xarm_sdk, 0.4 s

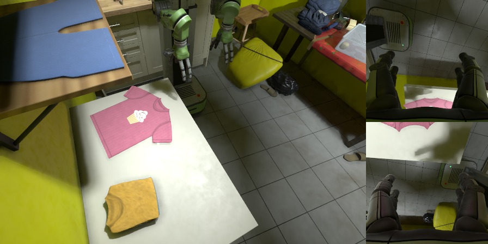R 468 -226 170, 0 0 -100, -99 -13 0, 126, tips 18 -74 147, 18 74 147, -18 74 147, -18 -74 147. L 433 51 172, 0 1 -100, 99 13 0, 126, tips 18 74 147, 18 -74 147, -18 -74 147, -18 74 147. Base. Camera 1156 -523 792, -49 24 -84, 40 92 2
right.set_servo_cartesian([467.8, -226.0, 170.2, 179.8, 0.2, -82.5])
right.set_gripper_position(850)
right.move_thumb(18.4, -73.8, 146.7)
right.move_index(18.4, 73.7, 146.7)
right.move_middle(-18.4, 73.6, 146.7)
right.move_ring(-18.4, -73.6, 146.7)
left.set_servo_cartesian([433.3, 51.4, 171.7, 179.7, -0.3, 97.5])
left.set_gripper_position(850)
left.move_thumb(18.4, 74.0, 146.6)
left.move_index(18.4, -74.0, 146.6)
left.move_middle(-18.4, -74.1, 146.5)
left.move_ring(-18.4, 74.1, 146.5)
base.move(0.0, 0.0, 0.0)

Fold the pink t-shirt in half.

right.set_servo_cartesian([468.6, -225.2, 170.0, 179.8, 0.1, -82.5])
left.set_servo_cartesian([434.1, 52.2, 171.2, 179.8, -0.2, 97.5])
base.move(-12.6, -14.1, 1.5)
